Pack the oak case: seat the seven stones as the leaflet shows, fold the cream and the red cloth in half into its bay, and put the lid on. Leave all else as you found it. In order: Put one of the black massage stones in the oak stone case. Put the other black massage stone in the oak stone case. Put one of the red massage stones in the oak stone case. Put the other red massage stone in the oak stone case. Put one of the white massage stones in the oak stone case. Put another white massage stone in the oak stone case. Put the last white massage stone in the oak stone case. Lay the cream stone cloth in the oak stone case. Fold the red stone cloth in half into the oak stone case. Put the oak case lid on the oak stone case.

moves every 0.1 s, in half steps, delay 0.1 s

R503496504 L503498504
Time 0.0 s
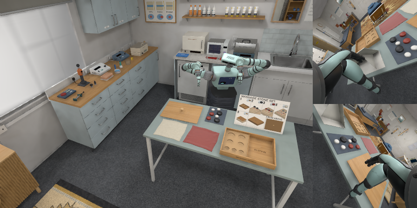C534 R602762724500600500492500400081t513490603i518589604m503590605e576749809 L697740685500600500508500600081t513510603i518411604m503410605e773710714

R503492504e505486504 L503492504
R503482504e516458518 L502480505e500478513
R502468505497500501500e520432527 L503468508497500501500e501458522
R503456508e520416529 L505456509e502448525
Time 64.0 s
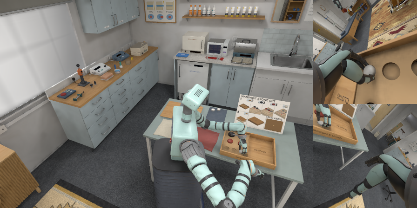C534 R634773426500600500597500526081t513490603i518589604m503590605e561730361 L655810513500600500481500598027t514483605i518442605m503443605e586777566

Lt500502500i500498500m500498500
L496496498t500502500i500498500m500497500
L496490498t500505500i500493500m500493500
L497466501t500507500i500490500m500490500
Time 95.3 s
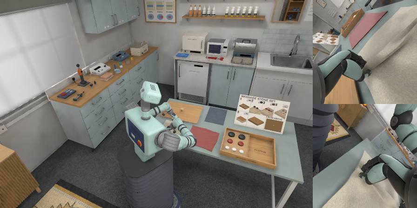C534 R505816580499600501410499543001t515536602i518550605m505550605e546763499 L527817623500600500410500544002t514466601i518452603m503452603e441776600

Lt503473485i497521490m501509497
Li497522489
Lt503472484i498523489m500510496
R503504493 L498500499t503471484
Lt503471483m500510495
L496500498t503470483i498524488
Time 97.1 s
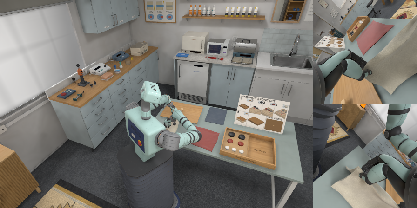C534 R506791580501600500410501543001t515536602i518550605m503550606e555750501 L526791624500600501410500543001t515468603i518453605m506455604e440766609

R500414496i498475487m504487494 L502408496e521450534
R497430496t503529483 L499424497e521458525
R498460495 L499454497
R500488496
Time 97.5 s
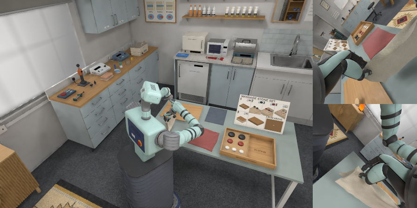C534 R506772580501600500410501543000t514535602i518549605m500547605e559739504 L526772624500600501410500543001t515468603i518453605m506455604e441756616

Rt504530482i499474487m504486493
hold
hold
Ri499474486 L499498497500498500500
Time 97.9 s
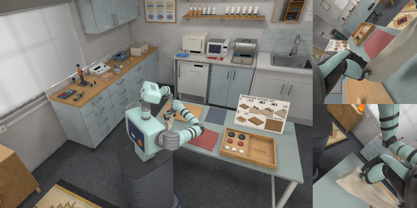C534 R506771580501600500410501543000t514536602i517549606m501547606e559738504 L526770624500600500410500543001t515468603i518453605m506455604e442755617

R497500492
R498500490
Rm503485492
L500498496
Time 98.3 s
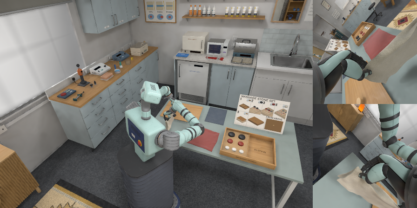C534 R506771579501600500410501543000t515536602i518549606m501547606e559738504 L526770624500600500409500542001t515468603i518453605m506455604e441755617

hold
hold
hold
hold
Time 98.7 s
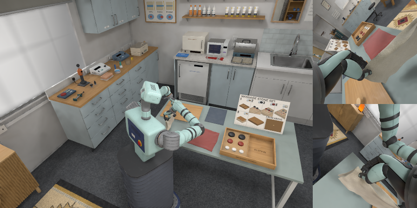C534 R506771579501600500410501543000t515536603i518549606m503547606e559738503 L526770624500600500409500542001t515468603i518453605m506455604e441755617

hold
B501498500
B505494499
B511488497
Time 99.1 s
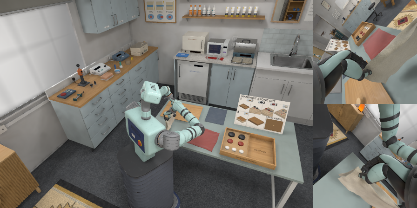C534 R506771579501600500410501543000t515536603i518549606m503547606e560738503 L526770624500600500409500542001t515468603i518453605m506455604e442755617

R504500491 L505498494 B516482495
B521476494
B525471493
B529466492
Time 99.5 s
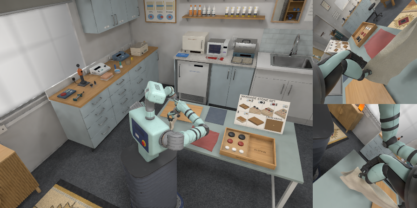C534 R514771577501600500410501544000t515536603i518549606m503547606e570738499 L535770622500600500410500543001t515468603i518453605m506455604e453755615

B532461490
B536457489
B539455489
B542452489
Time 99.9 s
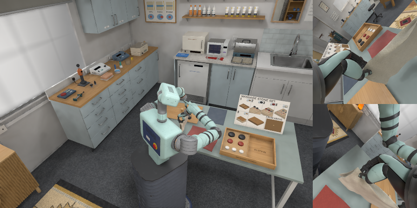C534 R536771569501600500411501546000t515536603i518549606m503548606e590738491 L558770613500600500411500546001t515468603i518453605m506455604e478755609

B544448488
B545446487
B545446487
B545446487
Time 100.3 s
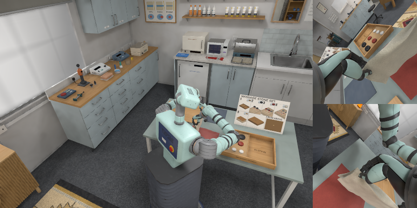C534 R571771558501600500413501550000t515535603i518549606m503548606e618738478 L595770601500600500413500549001t515468603i518453605m506456604e510755600

B545446487
B545448487
B544450488
B541451489
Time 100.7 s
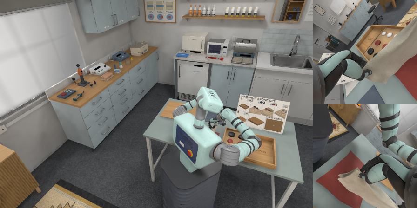C534 R603771545501600500415501553000t515535603i518549606m503548606e647738464 L628770587500600500415500553001t515468603i518453605m506456604e543755590

B538454489
B536458490
B532462491
B528467492
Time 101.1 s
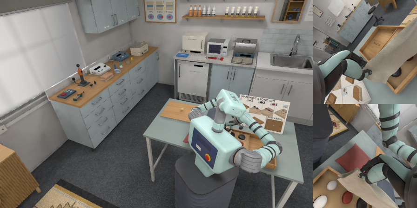C534 R630771533501600500417501556000t515535603i518549606m503548606e671738451 L657770574500600500417500555001t515468603i518453605m506456604e572755580

B524472493
B520477495
B515483496
B509489497
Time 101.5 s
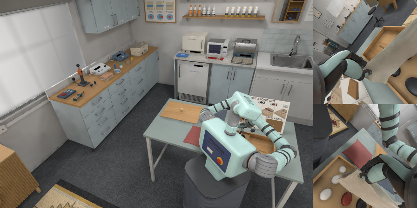C534 R647771525501600500418501558000t515535603i518549606m503548606e687738442 L675770566500600500418500557001t515468603i518453605m506456604e590755573

B504495499
R493498497
hold
hold
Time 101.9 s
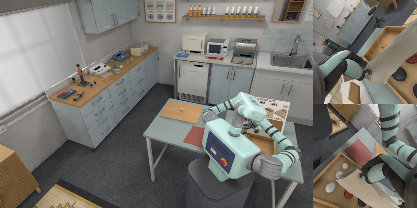C534 R651771523501600500419501558000t515535603i518549606m503548606e690738440 L679770564500600500418500558001t515468603i518453605m506456604e594755572

hold
hold
hold
hold
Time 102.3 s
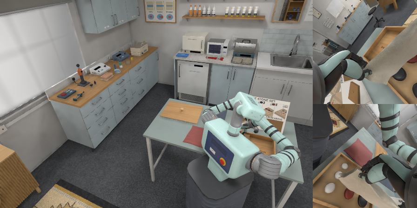C534 R651771523501600500419501558000t515535603i518549606m503548606e690738440 L679770564500600500418500558001t515468603i518453605m506456604e594755572

hold
L495498496
hold
hold
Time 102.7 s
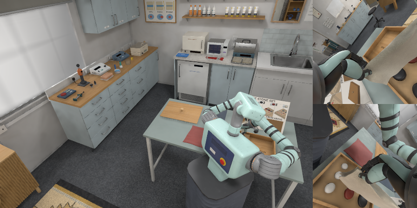C534 R650771523501600500419501558000t515535603i518549606m503548606e690738440 L678770564500600500418500558001t515468603i518453605m506456604e594755572

hold
R514504469500490500500 L502506472500488500500
R531510444500480500500 L506516450500476500500
R543520432501478503500 L519526445500476500500
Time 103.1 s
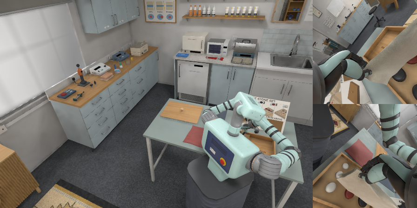C534 R652771521501600500417501555000t515535603i518549606m503548606e691739438 L679771562500600500416500554001t515468603i518453605m506456604e594756571

R554530432501480503500 L533536447500484500500
R559542444500488500500 L547544456
R560550457 L554550465e550534455
R557554467 L553552472501500498500
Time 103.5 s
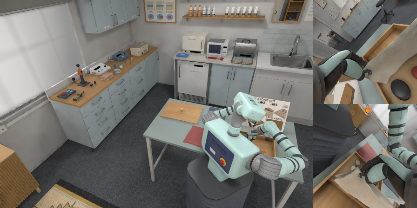C534 R663778508500600501410500544000t515536603i518549606m503547606e695744426 L686779551500600500410500544001t515468603i518453605m506456604e598762566

R554554470 L550552473
R547554469 L546550473
R544552472 L540550475
R543554474 L540550475
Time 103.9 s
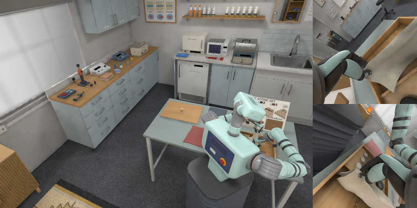C534 R675790502500600500410500543000t515536603i518549606m503547606e695750419 L698791546500600499410500544001t515468603i518453605m506456604e607768557

R540554475 L540552477
R538552476 L536548479
R535550477 L532544479
R530544479 L526540481
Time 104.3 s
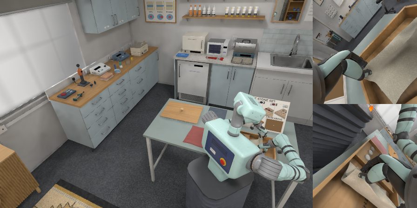C534 R685802497500600500410500544000t515536603i518549606m503547606e693754415 L707802541500600500410500544001t515468603i518453605m506456604e614770550

R526536483 L523536484
R523534484 L523532484
R521532483 L520530485
R512520488 L511516490
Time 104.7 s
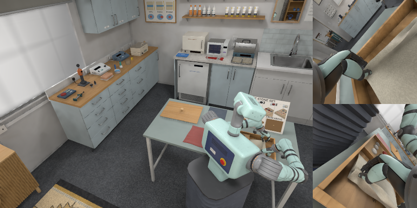C534 R692811494500600500410500544000t515536603i518549606m503547606e691757415 L713811538500600500410500544001t515468603i518453605m506456604e619770545

R503508493 L503504495
hold
hold
Rt503530482i498474487m501486492 L499500497t503467482m499510495
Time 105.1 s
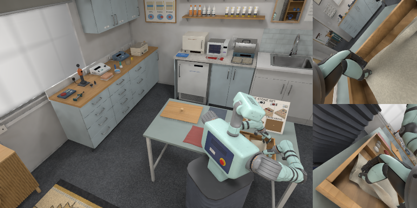C534 R693813493500600501410500544000t515536603i518549606m503548606e691758415 L715813537500600500410500544001t515468603i518453605m506456604e621770543

Rt501517492i499486494m501495497 L499498497t501480491i498513494m498501498
R501504494t498489502i500509500m500514500 L498496499t498508501i500489501m497483502
R501500494t498468502i500525500m500526500 L496494498t498529501i501472500m498470501
R500498496t498463502i499528499m501524500 L496492498t498534501i501472500m499475501
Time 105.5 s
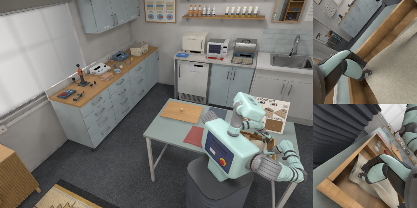C534 R694813493500600500410500544010t514532603i518554606m503555606e691758415 L715813537500600500410500544010t514470604i517448606m504446605e621769543

R496488498t499469499m501521498 L497486496t499527499i500478498m499482499
R495464497t499488499i500508499m500509499 L495472496i500491499
R491444500t500498500i500501500 L493458497t500503499i500498499
R477434511500504500500t500502500 L489444499t500499500m500499500
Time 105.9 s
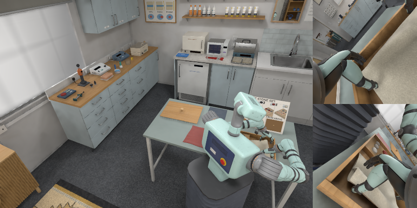C534 R694808493500600500410500544067t513499604i518579605m504579605e692756414 L715809537500600500410500544066t513501604i518422605m503423605e621769544

R460434523499510502500i500499500m500499500 L484438506i500501500
R443454537499516502500 L474446514500510500500
R429478548500520500500 L464460521499518502500
R423492552500522500500 L454476527499522502500
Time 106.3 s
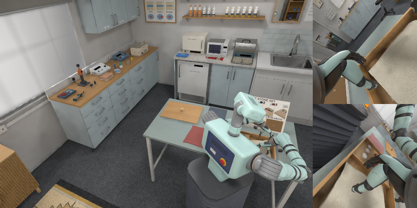C534 R686797499500600499413500550065t513501604i518578605m503578605e694752415 L712799539501600500411501546065t513500604i518423605m503422605e619767549

R420494553502522501500 L447486533500526500500e480494524
R420494553502522501500 L444490535500526500500
R421496551502522501500 L441494536499526502500
R422494550500522500500 L441494536501526503500
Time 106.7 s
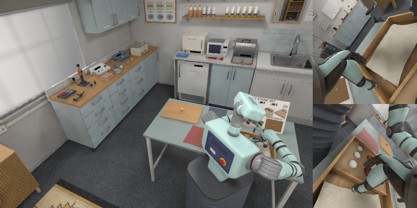C534 R667796513500600499424501565064t513501604i518577605m503578605e691754423 L700795548501600500422501563064t513500604i518423605m503422605e612766555

R423494550500522500500 L442494535502524501500
R433496544503518499500 L451494530500522500500
R447496533503514499500 L460496523499518502500
R471498515 L477498511
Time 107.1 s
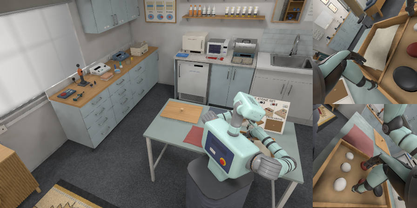C534 R652795524500600499435501576064t513501604i518577605m503578605e686754433 L689794555501600500435500576064t513500604i518423605m503422605e605765561

R490498502
hold
L500498496
R498500495500502500500
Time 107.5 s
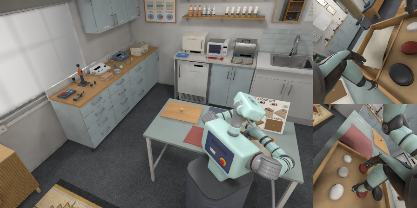C534 R649794526500600499436500577064t513501604i518577605m503578605e684754436 L687794557500600500436500577064t513500604i518423605m503422605e603764562

hold
L496498498
L495498497
R500498496
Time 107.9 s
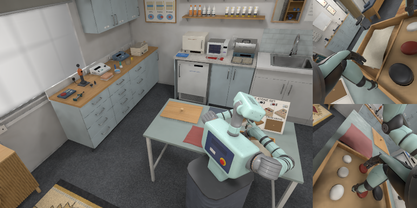C534 R649795525500600499437501577064t513501604i518577605m503578605e684754436 L687794557500600500436500577064t513500604i518423605m503422605e603764562

hold
hold
hold
L521506479
L543516460
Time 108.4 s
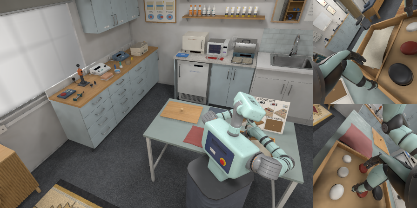C534 R650795525500600499437501577064t513501604i518577605m503578605e684754436 L687794556500600500436500577064t513500604i518423605m503422605e603764562

L556524447
L560530442
L553542448
L539550459
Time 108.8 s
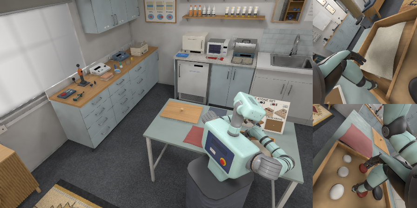C534 R650795525500600499437500577064t513501604i518577605m503578605e684754436 L700800546499600500436500577064t513500604i518423605m503422605e613765555

L522550473
L509548485
L504534491
L503520493
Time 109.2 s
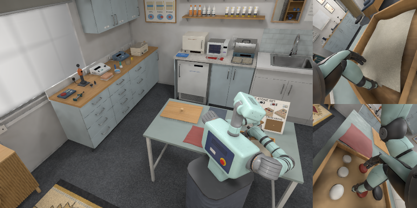C534 R649795525500600499437501577064t513501604i518577605m503578605e684754436 L705812541499600500436500577064t513500604i518423605m503422605e619767548

L507508490
L513500486
L518498486
L518498486i500499500
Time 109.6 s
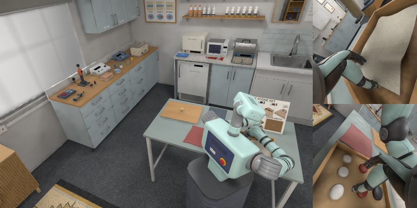C534 R649795525500600499437501577064t513501604i518577605m503578605e684754436 L708814540500600500436500577064t513500604i518423605m503423605e622767546

L519496487
L519496487
L514496489
L507492490
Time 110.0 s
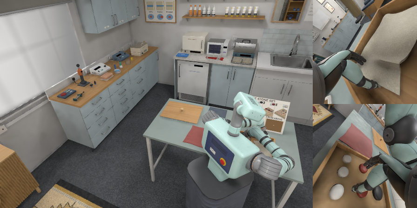C534 R650795525500600499437501577064t513501604i518577605m503578605e684754436 L713814538500600500436500577064t513500604i518423605m503423605e627764543

L502476492m500499500
L495460497
L480444510
L465436523
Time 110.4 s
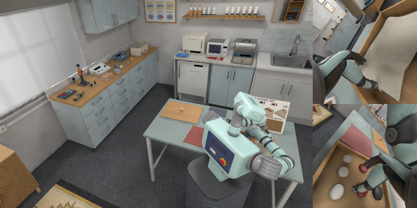C534 R650795525500600499437500577064t513501604i518577605m503578605e684754436 L714808537500600500436500577065t513500604i518422605m503422605e628763544

L445446538
L426460549e454506542
L419470555
L418476552
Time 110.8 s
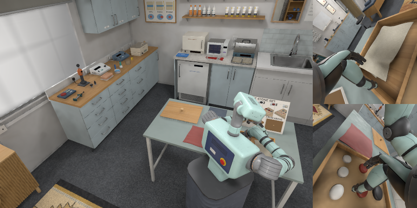C534 R650795525500600499437500577064t513501604i518577605m503578605e684754436 L703798545501600501436500577065t513500604i518422605m503422605e618764553

L428480546
L441484536
L465492519
L487496505
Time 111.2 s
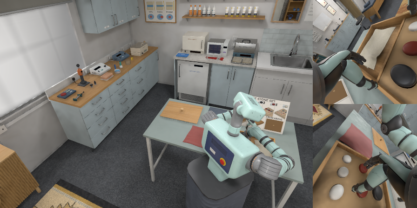C534 R649795525500600499437501577064t513501604i518577605m503578605e684754436 L687794556501600501436500577065t513500604i518422605m503422605e604765561

hold
hold
B499500501
B494505508
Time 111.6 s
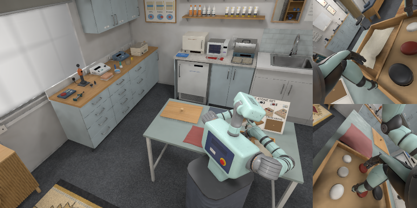C534 R650795525500600499437500577064t513501604i518577605m503578605e684754436 L687794557500600500436500577065t513500604i518422605m503422605e603765562

B485514522
L491496500 B474523537
B465530550
B458535558
